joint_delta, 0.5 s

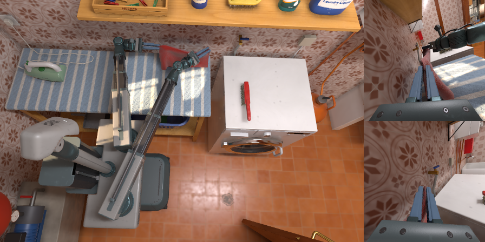R joints -70 206 212 -83 -32 -81, 513 750 197, 78 62 -7, 59 -77 -26, 8. L joints 99 96 95 86 -99 74, 197 757 197, 100 0 -6, -2 -97 -26, 8. Torso joints 565. Camera 348 -144 1400, 1 33 -95, 100 3 2

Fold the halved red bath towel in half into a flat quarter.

R501499499494506502497 L500500500502500499498
